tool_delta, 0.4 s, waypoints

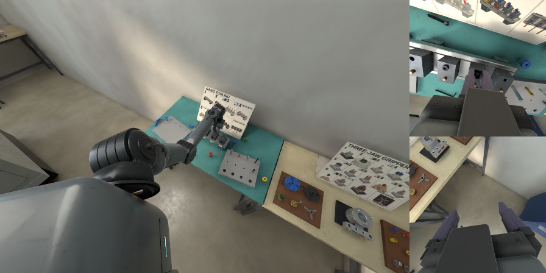R 431 696 -267, 62 79 3, 20 -11 -97, 94. L 87 819 612, 0 100 1, 89 0 -45, 17. Base. Head 76 56. Camera 1801, 0 83 56, 100 0 0

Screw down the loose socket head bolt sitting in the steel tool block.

R500500500 L500500500501499401500 B500500500
